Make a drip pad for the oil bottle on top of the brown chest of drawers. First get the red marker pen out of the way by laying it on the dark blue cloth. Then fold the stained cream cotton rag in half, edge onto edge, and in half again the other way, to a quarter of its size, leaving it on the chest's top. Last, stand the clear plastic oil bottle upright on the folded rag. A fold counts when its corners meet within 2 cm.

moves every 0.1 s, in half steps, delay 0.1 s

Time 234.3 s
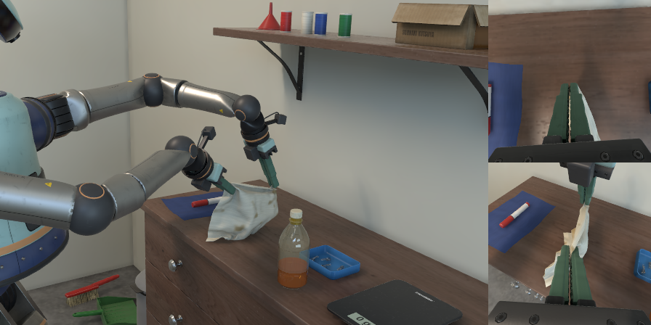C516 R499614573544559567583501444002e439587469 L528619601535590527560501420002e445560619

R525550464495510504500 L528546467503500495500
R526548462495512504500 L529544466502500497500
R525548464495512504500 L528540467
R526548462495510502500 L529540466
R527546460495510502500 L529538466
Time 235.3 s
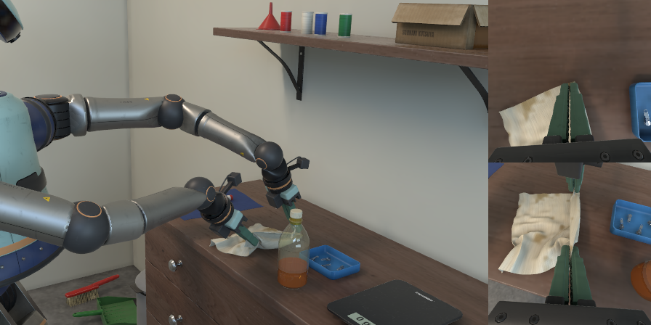C516 R513638554550568553572501431002e438593467 L542640582537588528560500420002e459570599

R518516476 L520512477
R511508485 L510508487
L503502495
hold
hold
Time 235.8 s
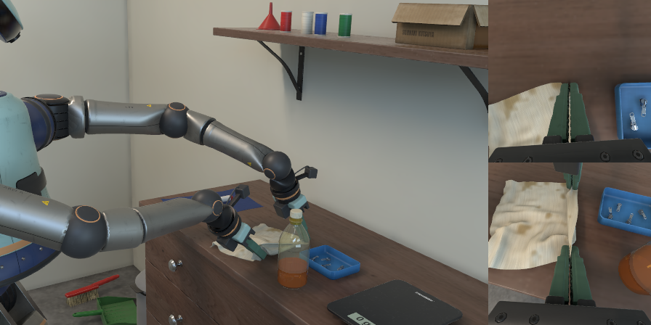C516 R517642549551569552571500429002e438595466 L546644577538588528560500420002e461573592

L505504496500500500540
L509508492500500500540
L511508488500500500540
L510504487
L507504488
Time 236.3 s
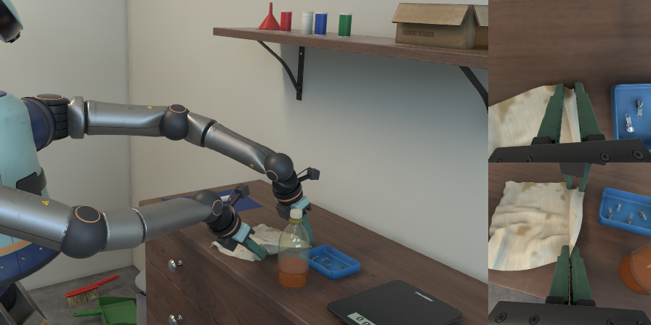C516 R517642549551569552571500429002e438595465 L548644575538588528560500420022e462574588

R500500500 L507504488
hold
hold
hold
L492472498
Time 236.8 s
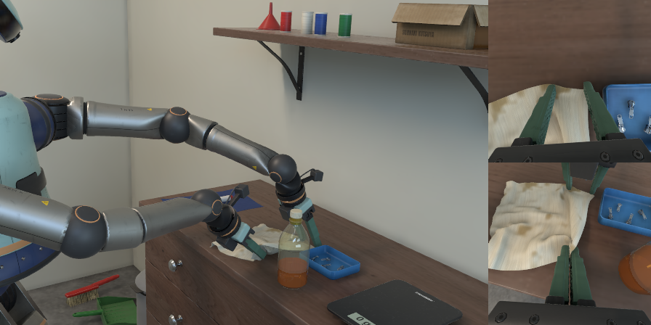C516 R517642549551568552571500429002e438595465 L549644573538588528560500420044e463575585

L483442497502502501500
L477444501500512504500
L476468502500524509500
L477484503500530512500
L478488502502532513500
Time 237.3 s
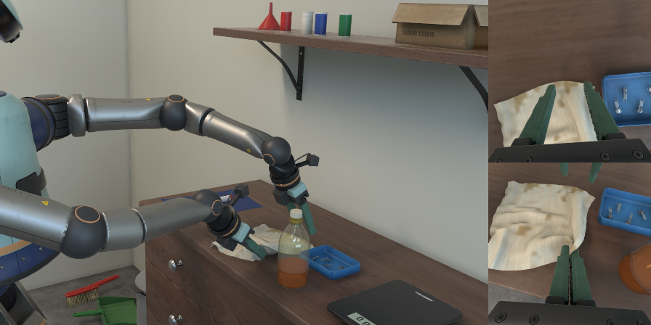C516 R517642549551568552571500429002e438595465 L544634573537590524549503413044e460567595

L476492502502534513500
L476494502500532512500
L486496501501520507500
hold
hold
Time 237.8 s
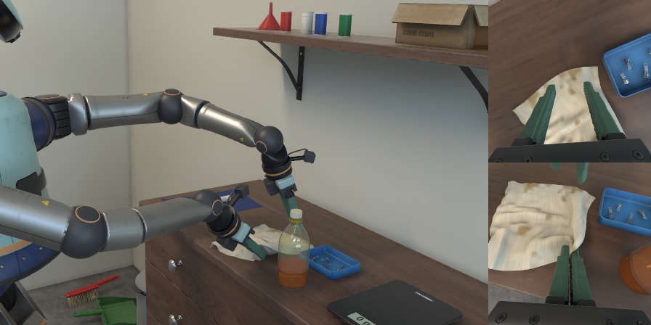C516 R517642549551568552571500429002e438595465 L539632574534592517526508404044e458566601

hold
L489498503500514504462
L477496503501528510500
L475494504500532512500e487488523
L474494501500534512500
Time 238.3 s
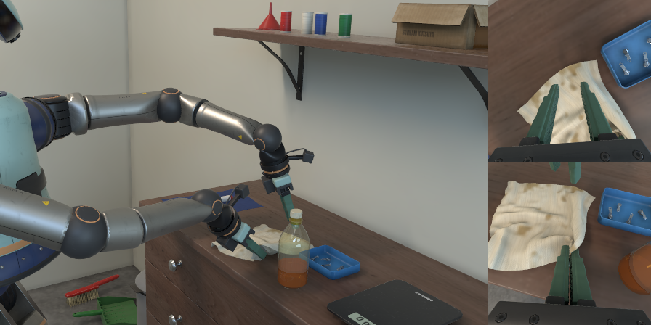C516 R517642549551568552571500429002e438595465 L536632574532594513513510401024e456565605

L473492503500534512500
L473494503502534513500
L475494504502534513500
L476494502500534512500
L475492504500534512500
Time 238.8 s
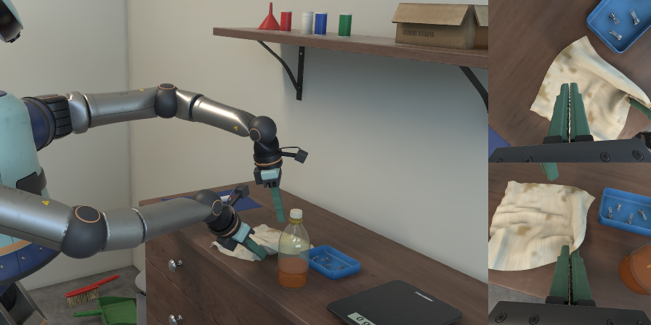C516 R517642549551568552571500429002e438595465 L529630575524597506482511402002e454564609

L475492504500534512500
L476494502500534512500
L473494503502534513500
L474496501502532513500
L474496501502532513500
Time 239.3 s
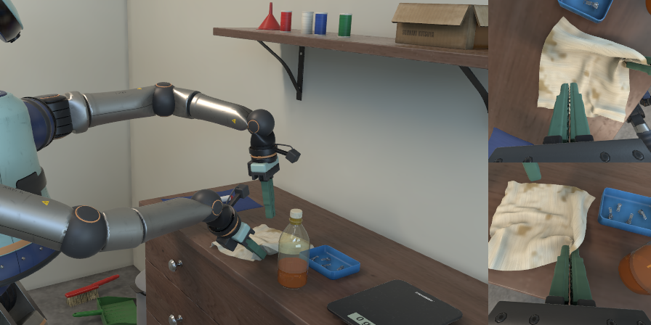C516 R517642549551568552571500429002e438595465 L521628576513599501448508415002e451563612

L474498501502534513500
L475498500500534512500
L474498497500534512500
L474500497500534512500
L477500496501534507500
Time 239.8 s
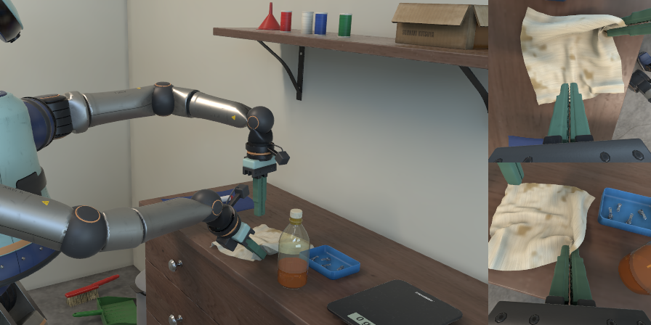C516 R517642549551568552571500429002e438595465 L515627576503600500426502433002e451563612

L479500497501534503500
L480502498500536500500
L479502497500536500500
L480504495500534500500e492492509
L481504494500536500500e493492508
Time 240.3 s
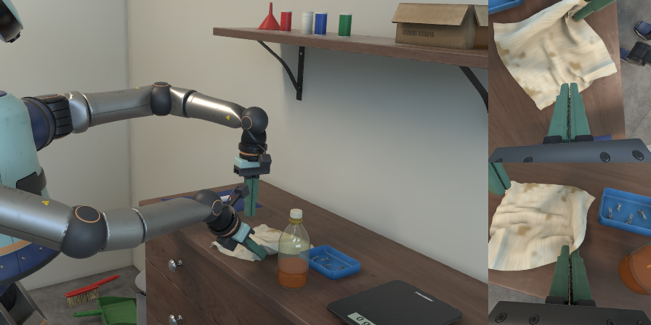C516 R517642549551568552571500429002e438595465 L509628575500600500408500462002e449564615

L481504494500536500500
L481504494500536500500
L481504494500534500500
L479506493500536500500
L479506493499536502500
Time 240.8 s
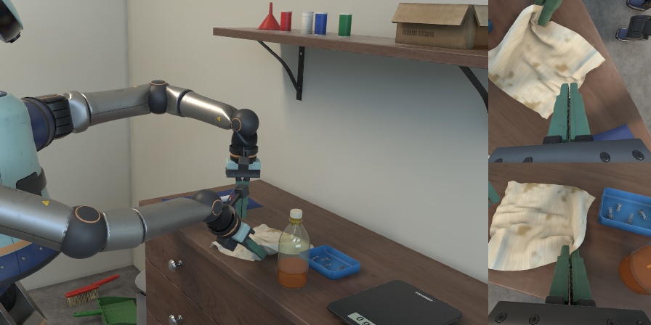C516 R517642549551568552571500429002e438595465 L504629574500600501400500495002e447563617

L480506491499536502500
L480508491500534500500
L480508491500534500500
L481506494500536500500
L481506494498536499500
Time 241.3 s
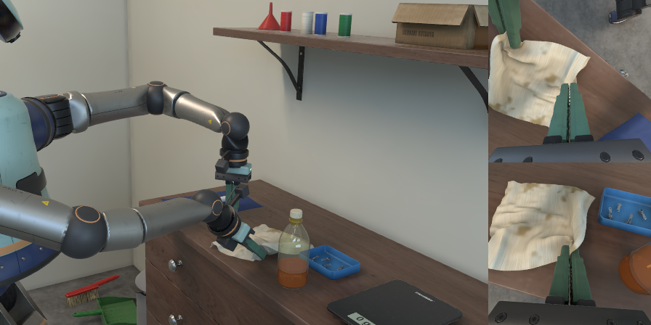C516 R517642549551568552571500429002e438595465 L498631571500600501404500528002e445564619

L480506491497534501500
L480506491499536502500
L480506491500536500500
L482506492500534500500
L482506492500534500500
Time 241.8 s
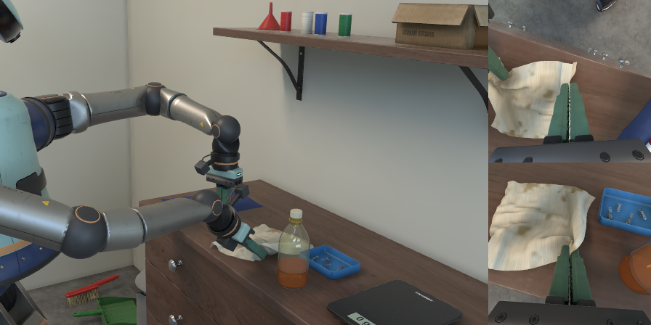C516 R517642549551568552571500429002e438595465 L492633569500600500421500562002e443565621

L482506492500534500500
L485506494500528500500
L489504496500520500500e500496500
L492502498500512500500e500496500
Le501496498
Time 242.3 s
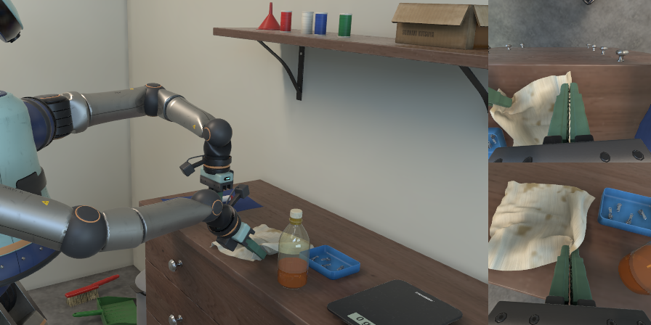C516 R517641549551568552571500429002e437594466 L488634567500600501440500580002e443565622

hold
hold
L498518503499500502500
L497536505
L501536503
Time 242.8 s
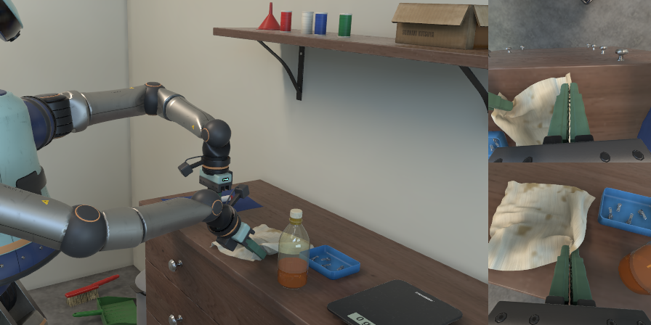C516 R517642549551568552571500429002e438594465 L488636567500600500440499580002e443565622

L505526496
L505520491
L507518492
L506516494
L503514495
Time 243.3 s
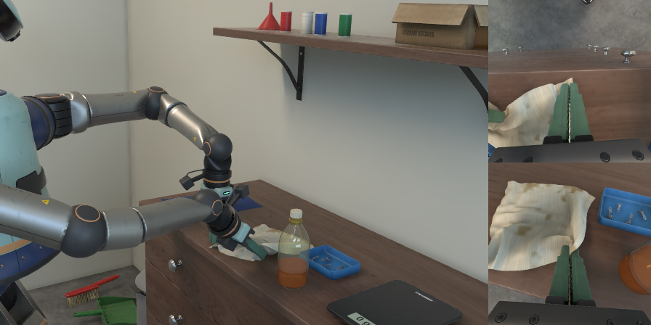C516 R517642549551568552571500429002e438594465 L489643566499600500440499580002e444568621

hold
hold
hold
L502502501
hold
L500504500
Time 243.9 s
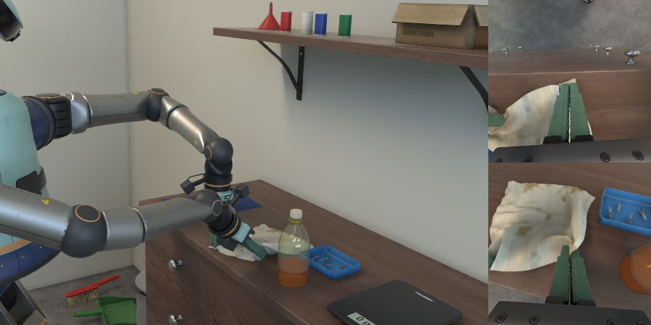C516 R517642549551568552571500429002e438594465 L489645566499600500440500580002e445569620

hold
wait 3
L500502500
L500504500
hold
hold
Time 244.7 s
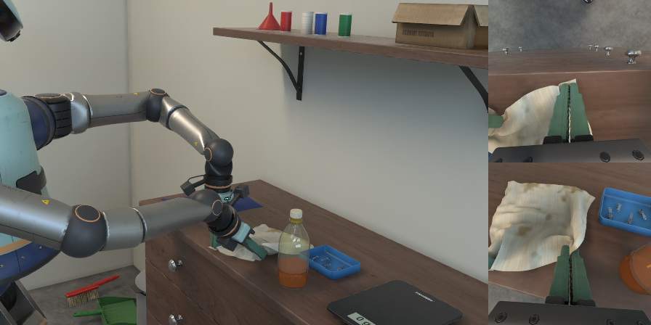C516 R517642549551568552571500429002e438594465 L489646566499600500440500580002e445569620

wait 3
L497504505498502499500
L491504516498506499500
L489504524500510500500
L487504527500510500500
L487504527500510500500
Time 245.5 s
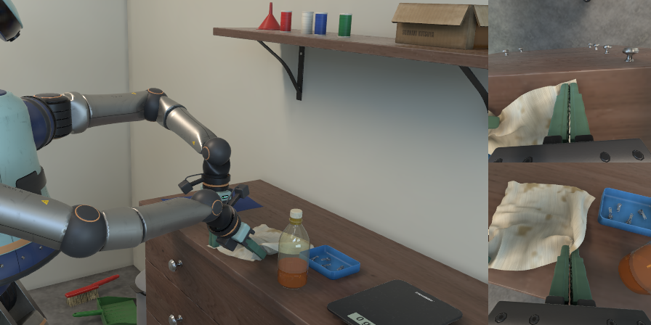C516 R517642549551568552571500429002e438594465 L488646568500600499444501583002e443569622

L487504527502512501500
L486504529502512501500
L486504529500512500500
L487504527500512500500
L488504525501510503500
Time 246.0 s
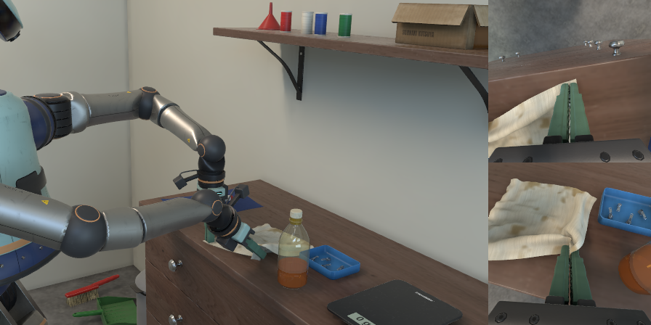C516 R517642549551568552571500429002e438594465 L485646575501600499453501588002e437569627

L488504521501508503500
L493504512
L497504505
hold
hold
R493502492492504507500
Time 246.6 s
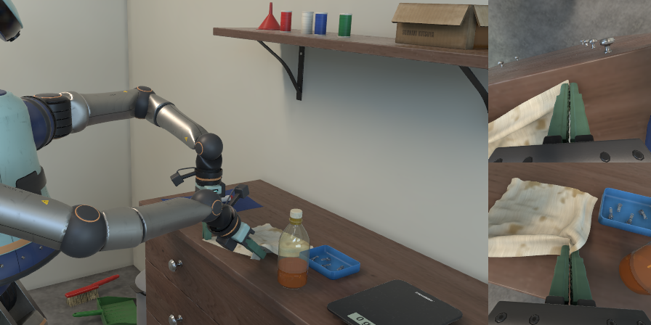C516 R516642549551568552571501429002e438594465 L483646579500600499458501591002e434569630

R482504483485508514500
R478504483483508518500
R478504483483508518500
R479504484484506516500
R481504485485506514500
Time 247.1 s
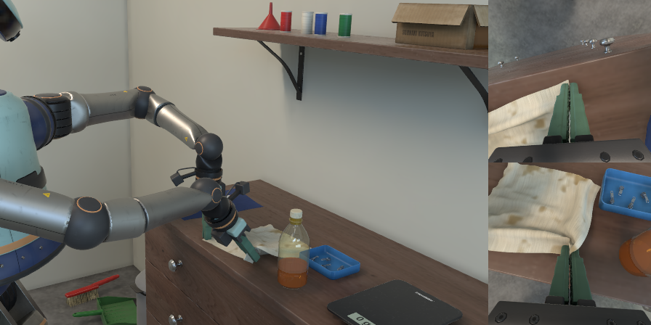C516 R512642545545580541567500426002e439591467 L483646579500600499458501591002e434569629

R489502491
hold
hold
hold
R506502494499500502528
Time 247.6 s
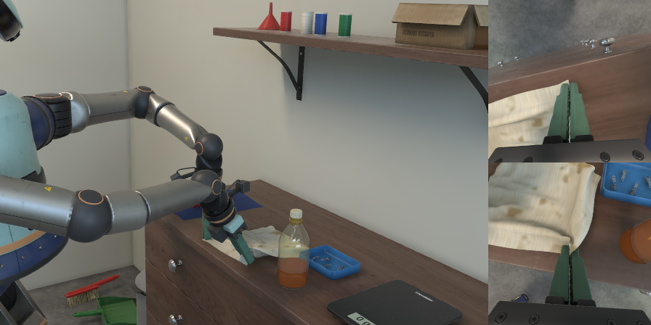C516 R509643543540585534565500424002e439589468 L483646579500600499458501591002e434569629

R510504487
R511504485
R511504485
R510504487
R511504485
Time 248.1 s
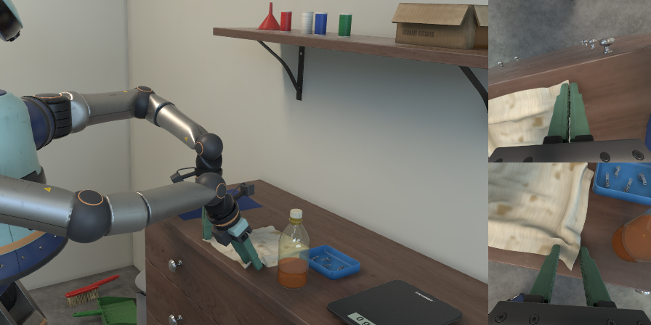C516 R512644540540585534565500424030e439589467 L483646579500600499458501591002e434569629

R512502484
R512502484
R511500485
R510500487
R505500491
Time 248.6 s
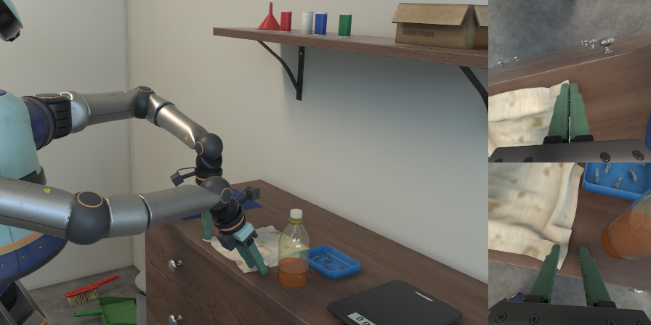C516 R515644536540585534565500424030e439589466 L483646579500600499458501591002e434569629

hold
hold
hold
R497482501 L500484500501504498500
R494466503503500499500 L501468498501510498500
R489472503504500498500 L503472495501520494500
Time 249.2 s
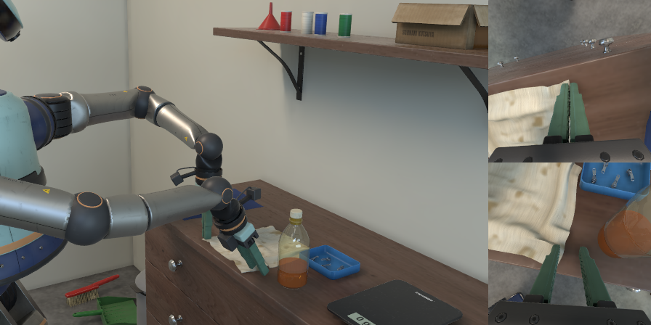C516 R515643535540585534565500424030e440588465 L483645579500600500459501591002e434569630

R487488502504498498500 L503486495500526491500
R492498502 L501496498500518496500
hold
L500500500500500500500
hold
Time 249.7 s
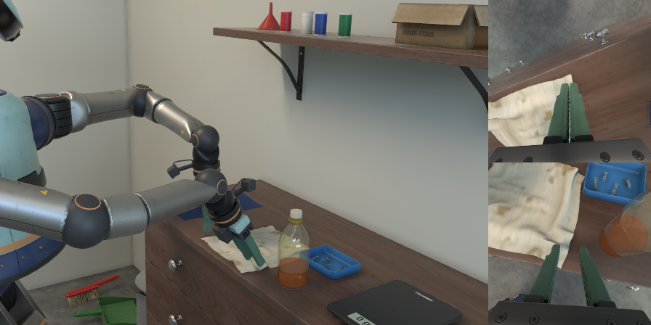C516 R513639535541584536566501425030e440588461 L483641578504600500473501596002e433568631

R497500501500500500509 L500500500501502498534
R492500502501498498500 L503498499500514496500
R486500504502498497500 L505496496499526493500
R484500505503498495500 L503494495500530491500
R482498504505498496500 L503494495501532489500
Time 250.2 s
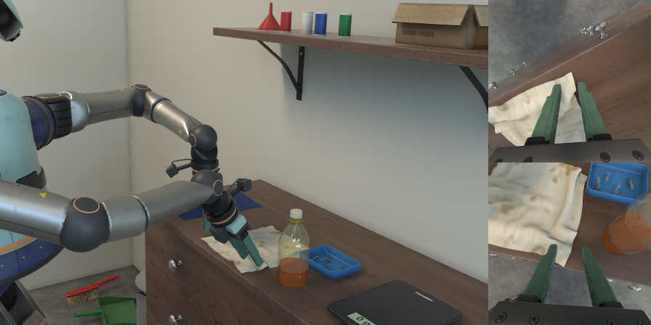C516 R511639536542583538566500425039e440589459 L484640577508600499486502599030e432568631

R482498504504498498500 L503496495501532489500
R481500505504498498500 L503496495500532491500
R481500505504498498500 L505496496500532491500
R482500504504498498500 L506494494500530491500
R486500504502498497500 L503496495500524491500
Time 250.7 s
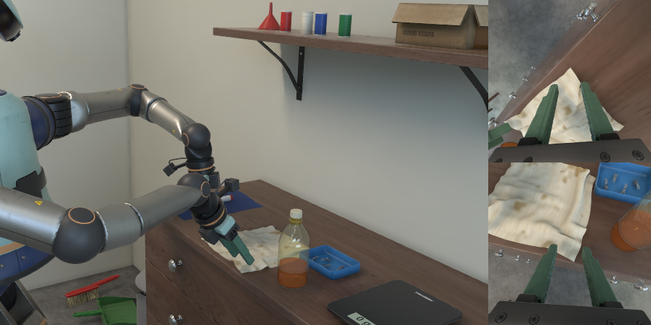C516 R505638537544580542568501427039e439591453 L485638576518598496519501598036e429568633

R492500502 L502498497501518494500
R495500502 L501498498499510497500
hold
L500500500500500500500
hold
R502502501500502500500 L500504500
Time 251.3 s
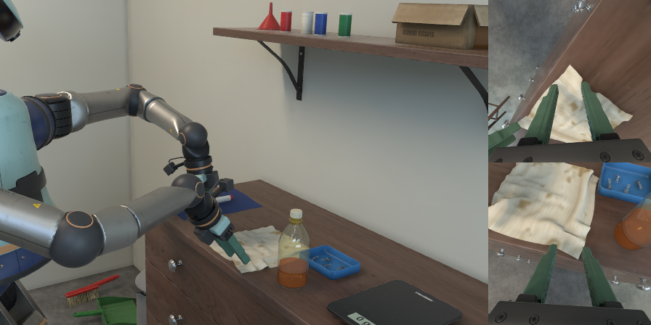C516 R504638538545579542568500427039e439592452 L485638575520598494527500596036e428568634

R510510510501512498500 L503514502
R518520517501524498500 L506526501
R520522518500526500500 L507530499
R517518514500522500500 L505524498
R509510508 L504514498
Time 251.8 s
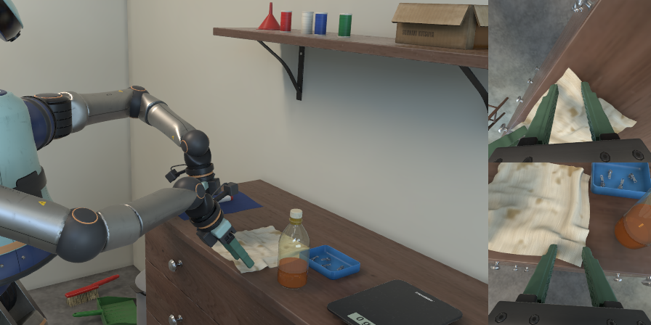C516 R507642541551579535556500417039e439593458 L487643575520598494527500596036e429569633

R501502503500504500500
R500500500
hold
hold
R500504500 L500502500
R500506500 L500504500
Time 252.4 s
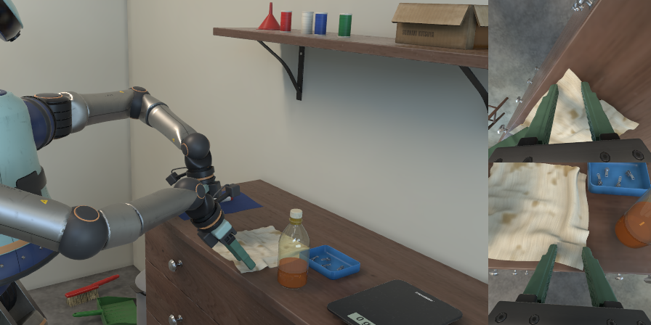C516 R508643542552579533553500415039e438593462 L487644575520598494527500596036e430570632

R500508500 L500506500
R500506500 L500506500
R500504500 L500506500
R500504500
hold
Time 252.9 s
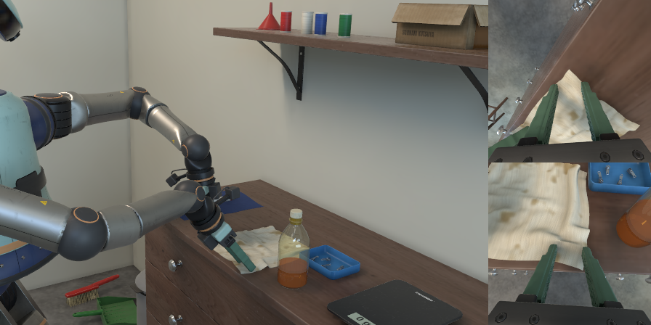C516 R508644541552579533553500415039e438594462 L487645575520598494527500596036e430570632

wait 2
L500500500
L500498500
L503498499
L505498498
L508498498
L507500499
R500504500 L504504500
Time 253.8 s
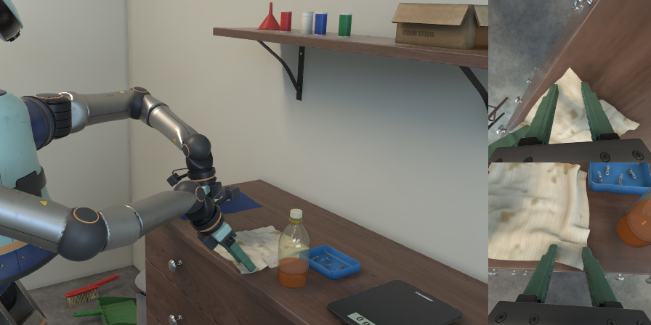C516 R508644542552579533553500415039e438594462 L488645575520598494527500596036e431570632

R500506500 L501506498
L500506500
L500506500
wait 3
R499506502500500500490 L501506498500500500490
R497508505500500500490 L502506497500500500490
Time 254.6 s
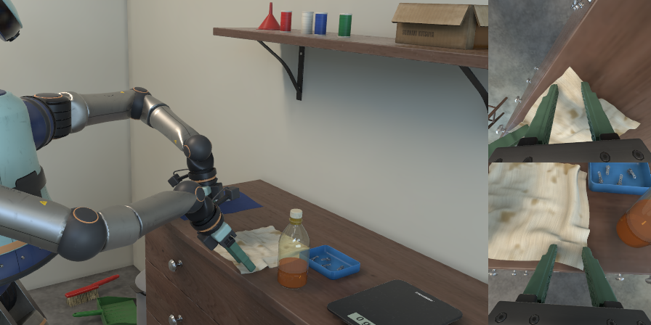C516 R508644542553578533553500415039e438594462 L488645575520598495527500596036e431570632

R496508507499500502490 L502506497500500500490
R497508505499500502490 L502506497499500502490
R497508505499500502490 L502506497499500502490
R498508503499502502490 L502506497500500500492
R497508501499502502492 L501506498500500500495
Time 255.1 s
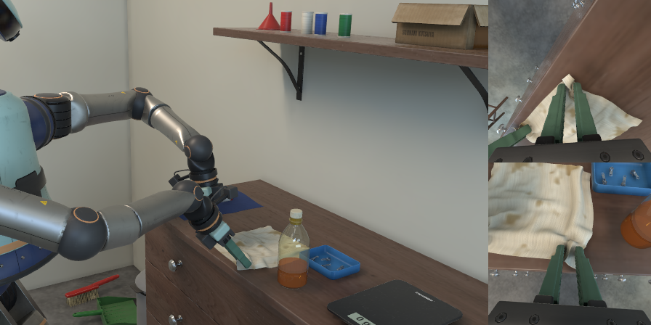C516 R507644543553578533553500415017e438594463 L489645574520598494528500596011e432570631

R499508497499500502500
R501508498499500502495
hold
hold
R503480499497494501500 L501480507501496503500
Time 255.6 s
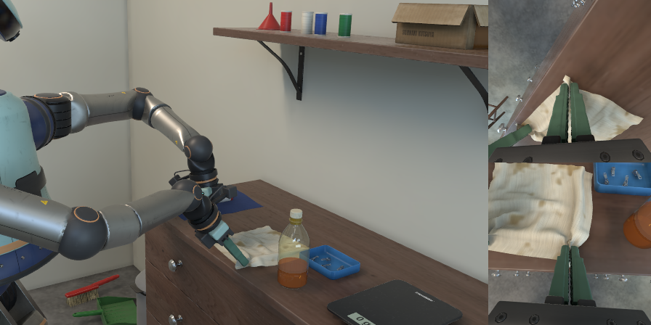C516 R507644544553578533553501415003e438594463 L489645573521598494528500596003e432570631

R503454506497488501500 L500452512501492503500
R504432509499486502500 L502434513500492500500
R501428510497486501500 L499430513502492501500
R501426510499488497500 L498428512501494503500
R498426508502494497500e505484496 L494428510499496502500e490478506
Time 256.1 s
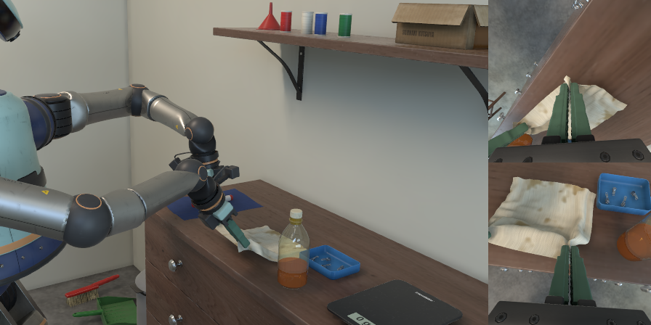C516 R507632546548579538561500421003e440588463 L490632576520598496522500598003e430568632

R494426506503498495500e508472493 L492428509
R493426505503500495500 L492428507
R493428505503500495500 L490430506
R490426506504500493500 L489428507
R490426506504500493500 L489428507
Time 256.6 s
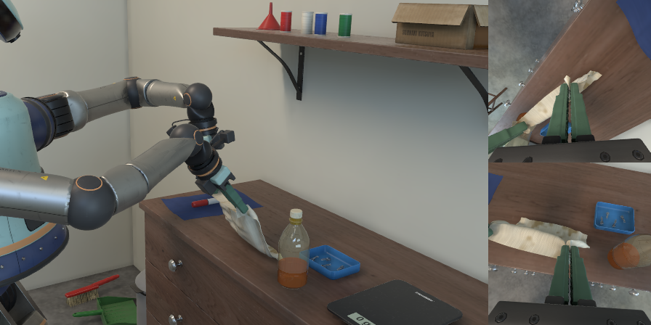C516 R505612549550576541563500423003e442580462 L487612578520598496520500598003e427563634

R490428506505500496500 L489430507
R492432507505500496500 L490432506
R493436505503500495500 L493436505
R493450505503500495500 L493450505
R494464503 L494466503
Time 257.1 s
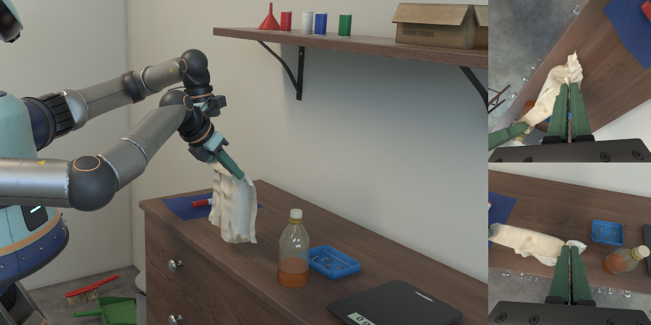C516 R502593551554571544563500423003e443571461 L485593580520598496520500598003e428559633

R497480501 L498480503
hold
hold
hold
hold
